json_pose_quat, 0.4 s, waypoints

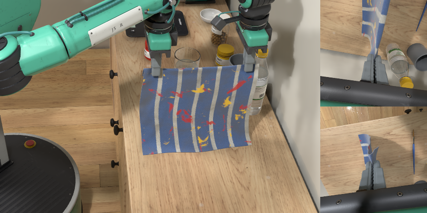R 597 124 1036, 0 0 -100, -72 69 0, 2. L 759 292 1037, 5 5 -100, -72 69 0, 2. Camera 1205 -696 1788, -44 62 -65, 79 62 5
{"right": {"position": [0.597, 0.124, 1.036], "rotation": [0.000, -0.393, 0.919, -0.002], "gripper": 0.002}, "left": {"position": [0.759, 0.292, 1.037], "rotation": [0.031, -0.392, 0.919, 0.012], "gripper": 0.002}}

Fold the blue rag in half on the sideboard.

{"right": {"position": [0.598, 0.123, 1.062], "rotation": [0.000, -0.393, 0.919, -0.001], "gripper": 0.001}, "left": {"position": [0.758, 0.293, 1.064], "gripper": 0.001}}
